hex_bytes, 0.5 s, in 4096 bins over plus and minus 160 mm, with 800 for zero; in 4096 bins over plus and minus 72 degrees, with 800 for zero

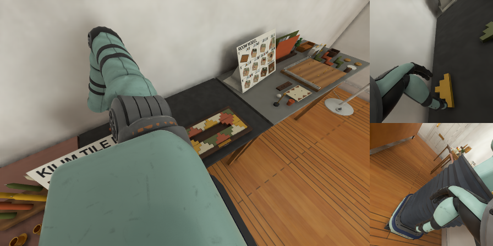R 308 570 -191, 0 100 0, -98 0 -20, 65, tips 13 1 105, 18 78 105, 3 78 105. L -362 567 476, 1 100 0, -45 0 -89, 65, tips 13 -1 105, 17 -79 106, 3 -79 105. Base. Head 66 54. Camera 634, -4 82 57, 100 5 0

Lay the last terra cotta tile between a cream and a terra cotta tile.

800800800800800800334800800800800800800800800800525AE48698067FC40A2EE800800800800800800800800800800800800800800
